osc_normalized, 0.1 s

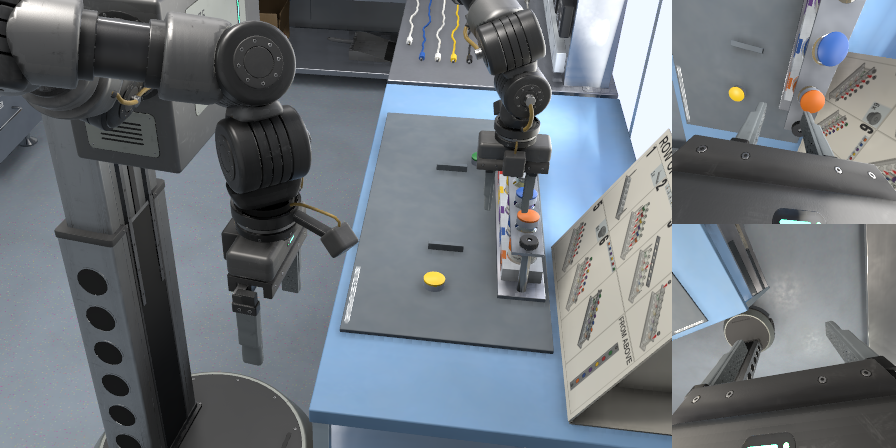R 394 -487 319, 0 0 -100, 0 -100 0, 110. L 600 47 161, 1 0 -100, 99 14 1, 49. Base. Camera 651 -1112 915, -23 78 -58, 96 28 0

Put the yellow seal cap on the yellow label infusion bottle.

[0.000, 0.000, 0.000, 0.000, 0.000, 0.000, -1.00, -0.119, -0.068, -0.047, 0.000, 0.000, 0.000, 0.11, 0.000, 0.000, 0.000]
